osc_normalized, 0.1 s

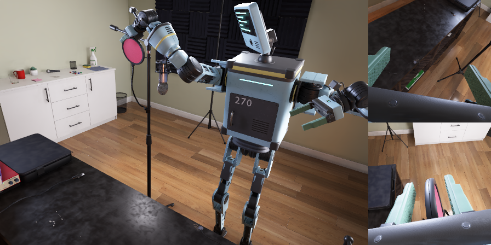R 354 -645 707, -12 -83 -54, -98 1 21, 44. L 425 266 531, 44 -75 -50, -86 -51 0, 110. Camera 1320 334 855, -78 -47 -41, -54 84 6

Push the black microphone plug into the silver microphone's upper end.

[0.040, 0.033, 0.122, 0.000, 0.000, 0.014, -0.01, 0.000, 0.000, 0.000, 0.000, 0.000, 0.000, -1.00]
